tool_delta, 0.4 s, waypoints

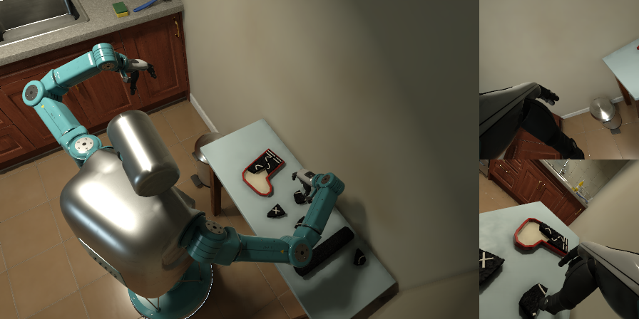R 327 1171 581, -1 100 1, -47 -1 88, 48, tips 15 3 124, 15 90 125, 6 43 74. L -329 925 897, 0 100 0, -58 0 -82, 96, tips 15 12 123, 21 -106 124, 4 -106 125. Base. Camera 2055, 5 86 52, 100 -6 0

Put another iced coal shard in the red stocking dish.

R487474528501499505499t500501500i500500500m500500499 L500500500500500500500 B500500500
